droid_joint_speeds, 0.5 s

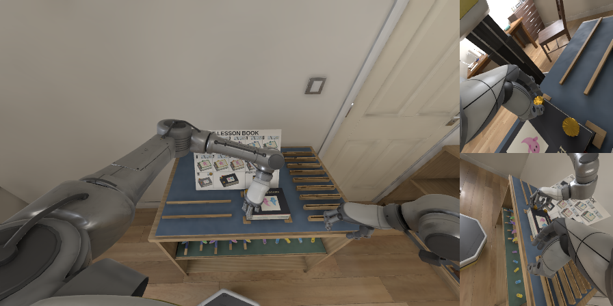R joints 14 69 -23 138 81 -63 -18, 443 -256 938, 0 0 -100, 29 96 0, 41, tips 14 22 134, 26 79 135, 7 79 135, -11 44 71. L joints 73 30 -81 99 111 -91 -109, 475 46 868, 0 0 -100, 99 -16 0, 17, tips 16 -33 134, 27 -66 135, 7 -67 135, -11 -46 60. Torso joints 759. Base. Head 18 41. Camera 135 24 1465, 71 23 -66, 31 -95 0

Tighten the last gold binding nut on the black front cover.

[0.00, 0.00, 0.00, 0.00, 0.00, 0.00, 0.00, 0.61, 0.000, 0.000, 0.000, 0.000, 0.000, 0.000, 0.000, 0.000, 0.000, 0.000, 0.000, 0.000, 0.00, 0.00, 0.00, 0.00, 0.00, 0.00, 0.00, 0.68, 0.001, 0.055, 0.013, 0.004, -0.039, 0.006, 0.001, -0.036, 0.007, 0.000, 0.002, 0.006, 0.000, 0.000, 0.000, 0.000, 0.00, 0.00]
